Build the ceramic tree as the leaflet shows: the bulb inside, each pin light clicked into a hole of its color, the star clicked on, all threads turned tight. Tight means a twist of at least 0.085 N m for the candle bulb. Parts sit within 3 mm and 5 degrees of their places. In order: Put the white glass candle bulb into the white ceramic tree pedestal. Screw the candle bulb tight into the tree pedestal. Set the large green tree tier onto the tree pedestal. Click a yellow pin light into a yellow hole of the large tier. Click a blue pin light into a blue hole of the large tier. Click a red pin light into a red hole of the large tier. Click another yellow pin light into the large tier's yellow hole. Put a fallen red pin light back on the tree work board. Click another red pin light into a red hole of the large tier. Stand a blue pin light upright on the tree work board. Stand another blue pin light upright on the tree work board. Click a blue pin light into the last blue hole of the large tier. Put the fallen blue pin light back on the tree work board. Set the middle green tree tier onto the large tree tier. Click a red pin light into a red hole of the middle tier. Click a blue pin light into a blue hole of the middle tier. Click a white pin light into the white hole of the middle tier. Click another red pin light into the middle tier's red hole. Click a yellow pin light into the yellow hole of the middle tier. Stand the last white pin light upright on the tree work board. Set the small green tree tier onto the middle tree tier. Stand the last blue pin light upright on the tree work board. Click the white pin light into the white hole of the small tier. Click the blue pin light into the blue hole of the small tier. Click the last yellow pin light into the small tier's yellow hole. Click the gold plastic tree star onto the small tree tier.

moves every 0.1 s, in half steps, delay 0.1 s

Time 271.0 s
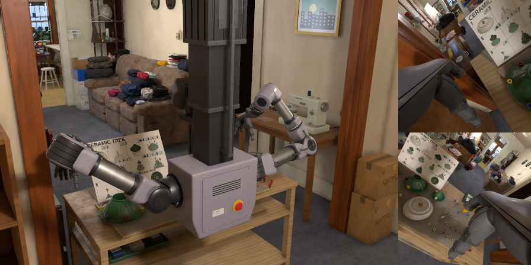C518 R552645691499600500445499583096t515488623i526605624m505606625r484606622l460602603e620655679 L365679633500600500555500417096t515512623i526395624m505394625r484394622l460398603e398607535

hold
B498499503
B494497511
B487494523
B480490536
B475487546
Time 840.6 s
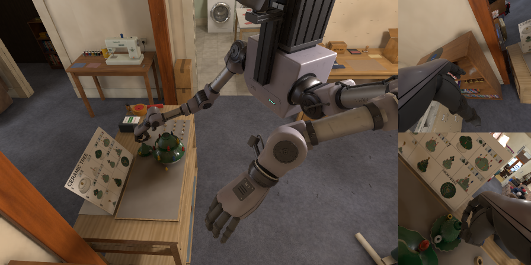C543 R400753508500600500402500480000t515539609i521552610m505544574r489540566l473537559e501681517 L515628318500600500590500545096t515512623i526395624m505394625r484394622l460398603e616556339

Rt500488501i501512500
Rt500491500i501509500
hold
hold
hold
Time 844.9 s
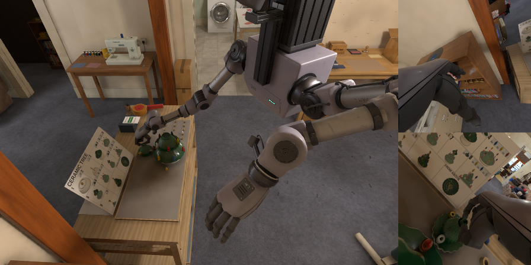C543 R400760508500600500402500480003t515532608i522557610m505543571r489540564l473537558e498679513 L515628318500600500590500545096t515512623i526395624m505394625r484394622l460398603e616556339

Rm500500497r500500497l500500498
Rm500500497l500500498
Rm500500497r500500497l500500498
R500500500
R500498500t502511495m500500497r500501497l500501498
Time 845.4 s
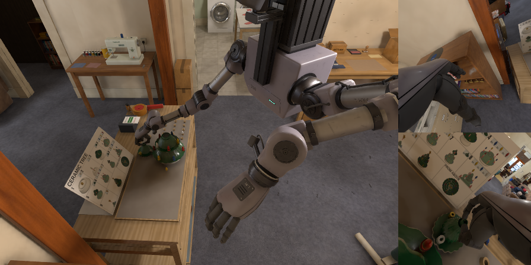C543 R400760508500600500402500480003t515533608i522557610m505544568r489540560l473537555e498679513 L515628318500600500590500545096t515512623i526395624m505394625r484394622l460398603e616556339

R500494500
R500484500m500500497r500501498l500501498
R498476499
R500476500
R500476500t503511495m500501499r500502499l500501499
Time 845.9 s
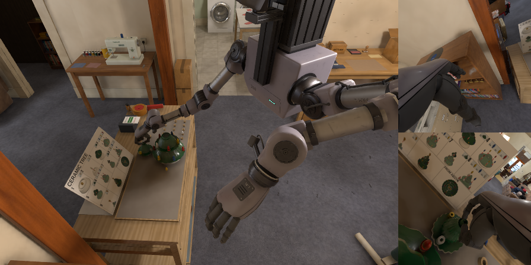C543 R400757508500600500402500480003t514533608i522557610m505544564r488541557l473538552e500680515 L515628318500600500590500545096t515512623i526395624m505394625r484394622l460398603e616556339

R500482500
R498490499
R498494499
hold
hold
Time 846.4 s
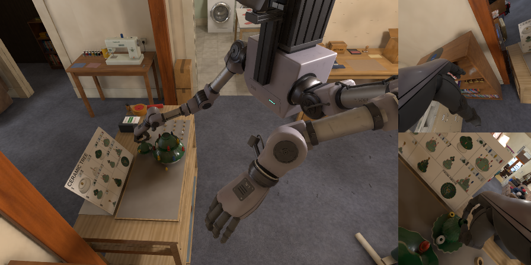C543 R400753508500600500402500480003t515533608i522557610m505545563r488543556l472539551e501681516 L515628318500600500590500545096t515512623i526395624m505394625r484394622l460398603e616556339

hold
R500496500
R500490500
R500480500
R500468500500498500500
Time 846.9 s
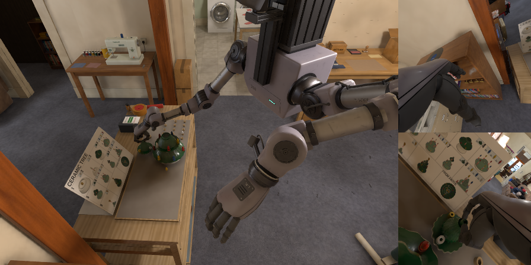C543 R400752508500600500402500480003t515533608i522557610m505545563r488543556l472539551e502681517 L515628318500600500590500545096t515512623i526395624m505394625r484394622l460398603e616556339

R500456500
R500444500500496500500
R498434499500496500500
R498430499501496498500
R498426499501494498500
